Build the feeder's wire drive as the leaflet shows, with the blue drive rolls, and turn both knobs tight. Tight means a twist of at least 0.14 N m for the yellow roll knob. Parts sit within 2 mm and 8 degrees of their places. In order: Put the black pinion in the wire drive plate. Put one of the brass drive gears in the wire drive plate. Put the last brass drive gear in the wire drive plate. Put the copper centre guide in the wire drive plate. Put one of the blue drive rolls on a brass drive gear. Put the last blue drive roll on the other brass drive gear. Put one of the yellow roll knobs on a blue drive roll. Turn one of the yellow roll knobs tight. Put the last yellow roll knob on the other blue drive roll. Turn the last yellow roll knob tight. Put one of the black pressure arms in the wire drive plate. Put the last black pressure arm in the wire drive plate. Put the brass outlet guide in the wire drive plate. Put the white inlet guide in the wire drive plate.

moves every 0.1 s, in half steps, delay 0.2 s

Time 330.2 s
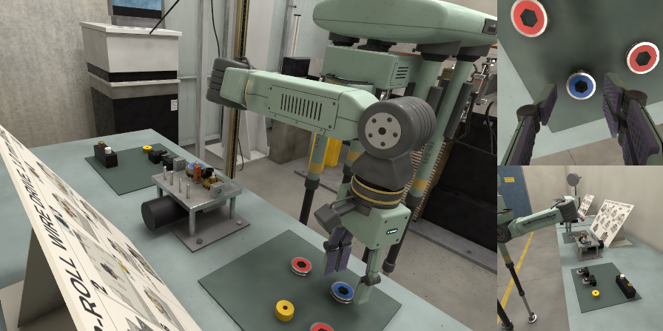C525 R546586338500600501462500593052e493531411

hold
R500512500500502500500
R502524501500504500492
R502526501
R500520503
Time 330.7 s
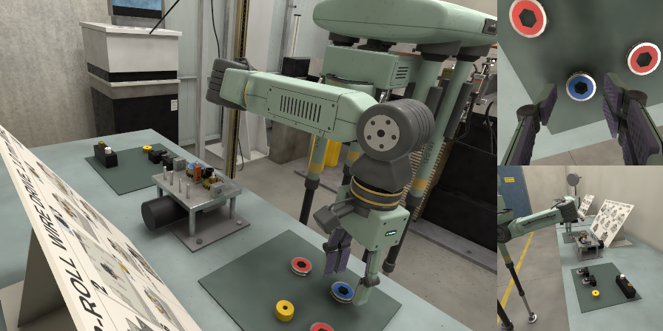C525 R545587338500600500463500593052e493531412

hold
R500502500
hold
R500500500500500500479
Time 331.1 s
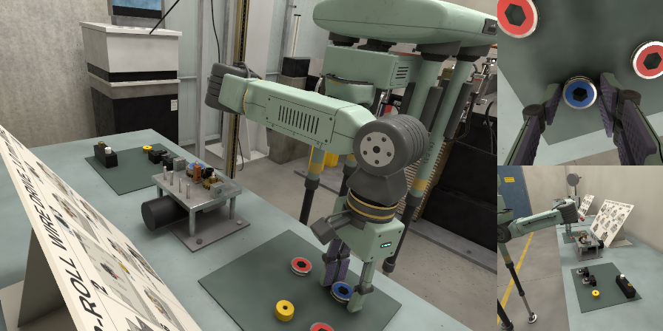C525 R546592339500600500464500593044e492533412

hold
hold
hold
hold
hold
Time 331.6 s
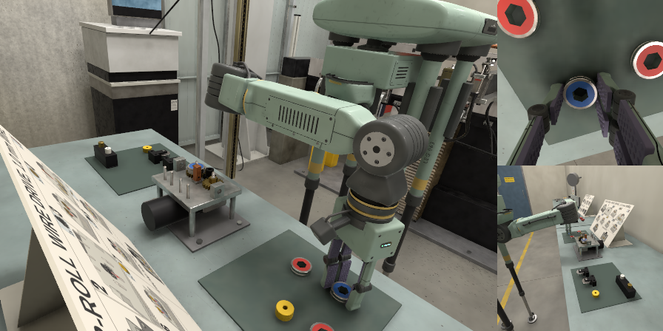C525 R546592339500600500464500593036e492533412

R500492500
R498476499e501498498
R498456499e503484502
R499440502e506476502
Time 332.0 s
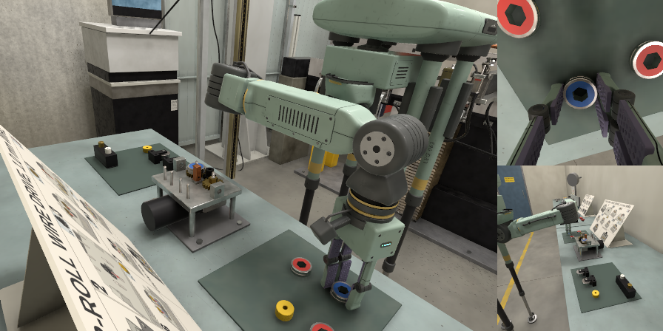C525 R546591339500600500464500593036e493533412

R488438511500510500500e500470516
R469446526500522500500e490470538
R454458538500530500500e482476555
R448468543500534500500
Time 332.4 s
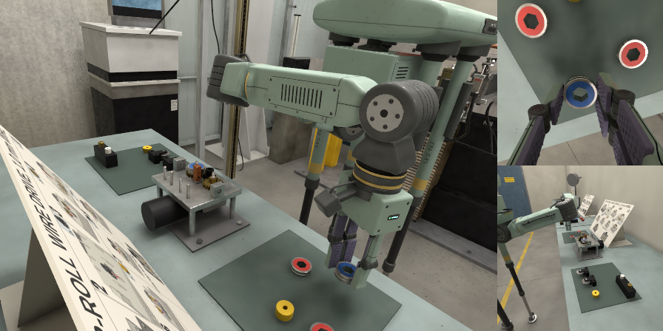C525 R544580339500600500467500594036e493528413

R448472543502536501500
R448472543503536500500
R447470544501536498500
R447472544500536500500
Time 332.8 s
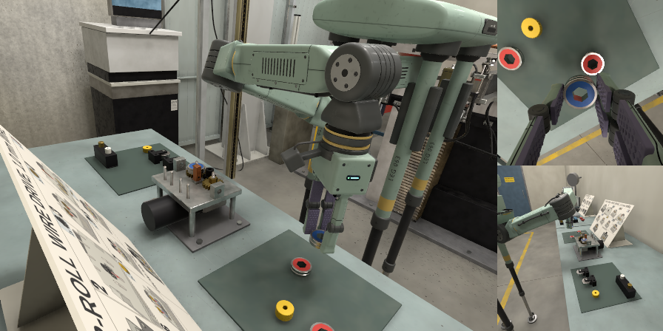C525 R534572348500600500491500600036e489523426

R448472543502536501500
R448472543502536501500e494488556
R445472543500536500500
R445474543500536500500
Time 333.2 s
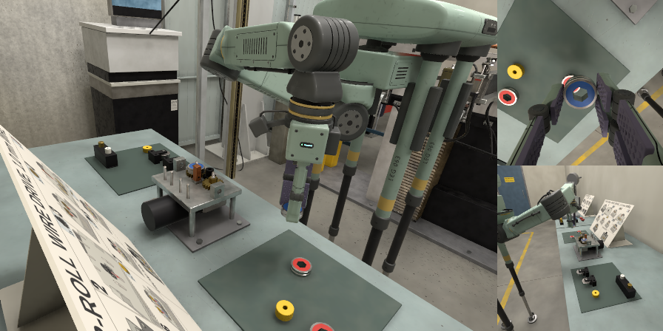C525 R522566358500600500518500598036e487519440

R447476544502536501500
R449480544502534501500
R448486543500536500500
R446492542500536500500
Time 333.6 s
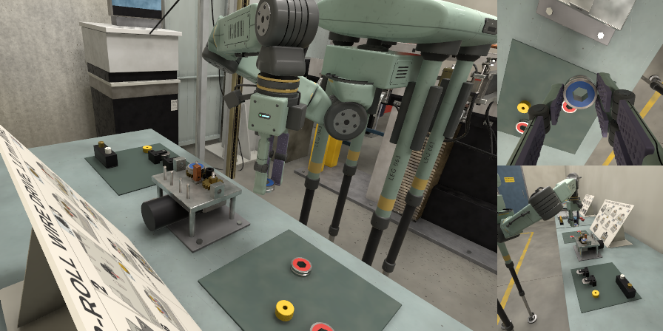C525 R511560368500600500544500590036e487517453

R448496543500536500500e504502549
R448500543501534498500
R449504541502532501500
R453506539502532501500
